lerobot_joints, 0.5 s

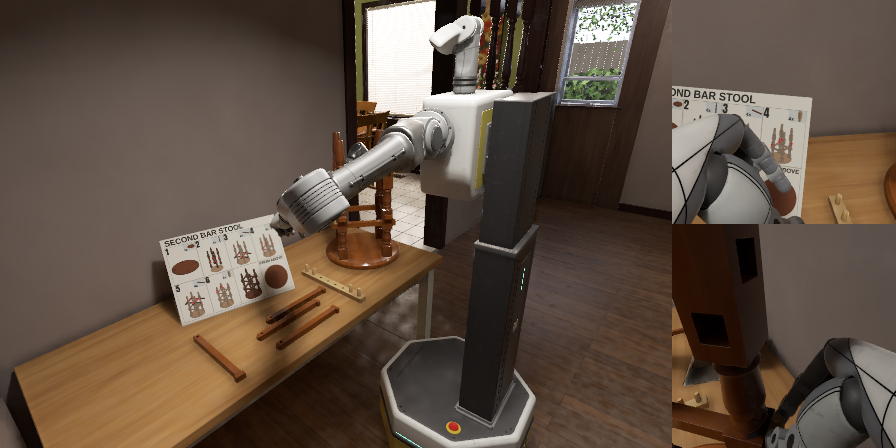R joints 61 50 -87 60 -25 47 132, 677 -166 850, -38 45 -81, 75 66 2, 0, tips 17 39 134, 18 59 135, 7 49 67, -11 47 60. L joints -5 84 -35 132 21 -22 95, 464 318 885, 5 -57 -82, -100 -9 0, 13, tips 15 -30 134, 17 -72 135, 7 -47 80, -11 -43 71. Torso joints 730. Base. Camera -406 1141 1411, 60 -70 -39, -77 -63 -4
{"right_j1.pos": 60.7, "right_j2.pos": 49.6, "right_j3.pos": -86.8, "right_j4.pos": 59.6, "right_j5.pos": -25.5, "right_j6.pos": 46.6, "right_j7.pos": 131.9, "right_grip.pos": 0, "right_thumb_x.pos": 16.8, "right_thumb_y.pos": 39.3, "right_thumb_z.pos": 133.6, "right_index_x.pos": 18.3, "right_index_y.pos": 59.2, "right_index_z.pos": 135.2, "right_middle_x.pos": 6.9, "right_middle_y.pos": 48.6, "right_middle_z.pos": 67.5, "right_ring_x.pos": -11.1, "right_ring_y.pos": 46.5, "right_ring_z.pos": 60.3, "left_j1.pos": -5.2, "left_j2.pos": 84.3, "left_j3.pos": -34.7, "left_j4.pos": 131.9, "left_j5.pos": 20.6, "left_j6.pos": -22.4, "left_j7.pos": 94.8, "left_grip.pos": 13, "left_thumb_x.pos": 15.2, "left_thumb_y.pos": -29.7, "left_thumb_z.pos": 133.7, "left_index_x.pos": 16.7, "left_index_y.pos": -71.7, "left_index_z.pos": 135.0, "left_middle_x.pos": 7.0, "left_middle_y.pos": -46.8, "left_middle_z.pos": 79.9, "left_ring_x.pos": -11.0, "left_ring_y.pos": -43.5, "left_ring_z.pos": 71.0, "t1.pos": 729.6, "forward.pos": 0.0, "left.pos": 0.0, "turn_left.pos": 0.0}

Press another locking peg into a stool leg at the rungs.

{"right_j1.pos": 60.8, "right_j2.pos": 49.7, "right_j3.pos": -86.8, "right_j4.pos": 59.8, "right_j5.pos": -25.5, "right_j6.pos": 46.5, "right_j7.pos": 132.0, "right_grip.pos": 0, "right_thumb_x.pos": 18.8, "right_thumb_y.pos": 67.4, "right_thumb_z.pos": 121.6, "right_index_x.pos": 22.5, "right_index_y.pos": 32.2, "right_index_z.pos": 121.9, "right_middle_x.pos": 6.8, "right_middle_y.pos": 48.6, "right_middle_z.pos": 67.8, "right_ring_x.pos": -11.0, "right_ring_y.pos": 46.0, "right_ring_z.pos": 60.5, "left_j1.pos": -5.4, "left_j2.pos": 84.2, "left_j3.pos": -34.6, "left_j4.pos": 131.9, "left_j5.pos": 20.4, "left_j6.pos": -22.3, "left_j7.pos": 94.9, "left_grip.pos": 13, "left_thumb_x.pos": 15.1, "left_thumb_y.pos": -29.2, "left_thumb_z.pos": 133.6, "left_index_x.pos": 16.6, "left_index_y.pos": -71.4, "left_index_z.pos": 135.0, "left_middle_x.pos": 6.7, "left_middle_y.pos": -47.0, "left_middle_z.pos": 79.8, "left_ring_x.pos": -11.0, "left_ring_y.pos": -43.5, "left_ring_z.pos": 70.4, "t1.pos": 730.0, "forward.pos": 0.0, "left.pos": 0.0, "turn_left.pos": 0.0}
